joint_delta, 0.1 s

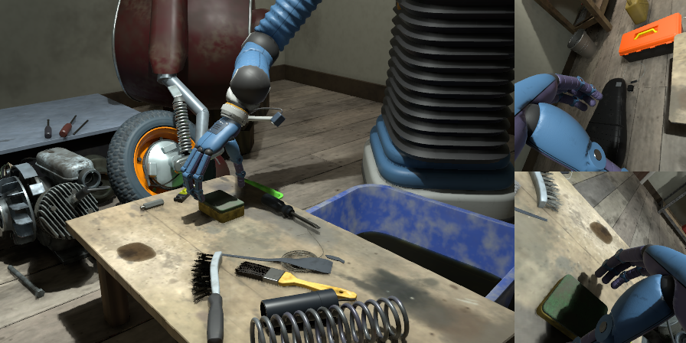R joints 16 39 0 99 9 -71 55, 658 -608 300, 0 0 -100, 71 -71 0, 97, tips 15 -15 142, 23 97 142, 6 97 142, -11 97 137. L joints 66 2 -31 94 7 -100 32, 875 -15 653, 0 0 -100, -100 0 0, 116, tips 15 27 139, 23 -111 142, 6 -111 142, -11 -112 137. Torso joints 106. Camera 1708 -417 770, -92 -10 -38, -10 99 -1

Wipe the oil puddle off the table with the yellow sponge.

R500489492479485523502483t500510500i500490500m500489500r500490500
